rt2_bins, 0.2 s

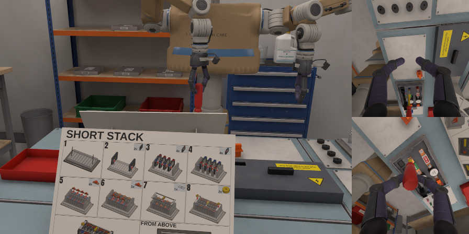R 323 -43 237, 0 0 -100, 81 -58 0, 23, tips 0 -20 145, 0 19 145. L 347 332 226, 0 0 -100, 100 0 0, 24, tips 0 20 146, 0 -20 146. Base. Camera 1551 25 537, -94 -12 -32, -13 99 1

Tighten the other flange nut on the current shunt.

0 128 128 128 128 128 125 239 128 128 128 128 128 128 128 128 128 128 128 128 206 128 128 128 128 128 128 128 128 128
